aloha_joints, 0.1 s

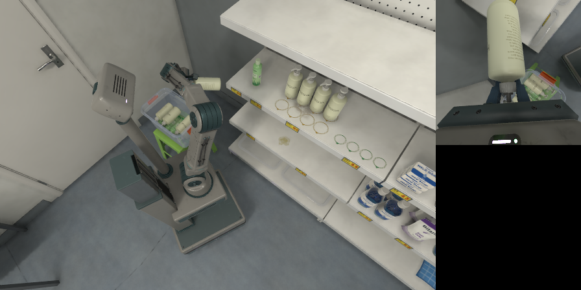R joints 13 20 103 113 -52 61 -40, 253 420 977, 42 30 -86, -39 -79 -47, 28. Torso joints 329. Base. Camera 83 -446 1890, 13 45 -88, 90 -43 -9
[0.224, 0.357, 1.795, 1.975, -0.914, 1.060, -0.697, 0.25, 0.329, 0.000, 0.000, 0.000]

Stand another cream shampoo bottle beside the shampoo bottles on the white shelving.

[0.499, 0.324, 2.005, 2.064, -1.037, 1.024, -0.444, 0.01, 0.330, 0.000, 0.000, 0.000]
